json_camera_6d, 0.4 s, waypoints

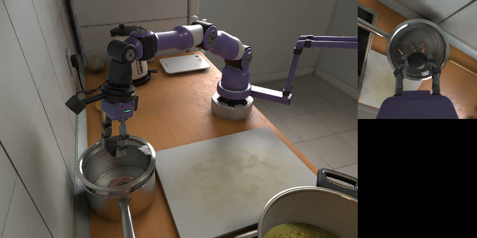R -145 60 574, -18 90 41, -74 -39 55, 40. Camera 543, -1 -81 -59
{"arm": {"position": [-0.145, 0.060, 0.574], "rotation": [-0.648, 0.204, -0.734, -0.741, -0.393, 0.545], "gripper": 0.040}}

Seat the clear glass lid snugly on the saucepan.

{"arm": {"position": [-0.145, 0.072, 0.582], "rotation": [-0.648, 0.204, -0.734, -0.741, -0.393, 0.545], "gripper": 0.030}}
